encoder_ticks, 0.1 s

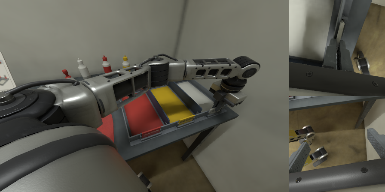R joints 84 67 -57 123 109 -81 -10, 378 -172 1046, 20 51 -84, 93 -36 0, 110. L joints 83 5 -81 56 77 -87 22, 565 7 875, 9 -5 -99, -47 -88 0, 4. Torso joints 349. Base. Head 42 42. Camera 102 56 1229, 55 50 -67, 67 -74 0
3002,2810,1398,3446,3292,1123,1937,110,2995,2100,1124,2682,2930,1055,2301,4,349,0,0,2048,2526,2526

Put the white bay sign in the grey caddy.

3002,2810,1398,3446,3292,1123,1937,110,2994,2104,1125,2687,2929,1054,2303,24,349,0,0,2048,2525,2526
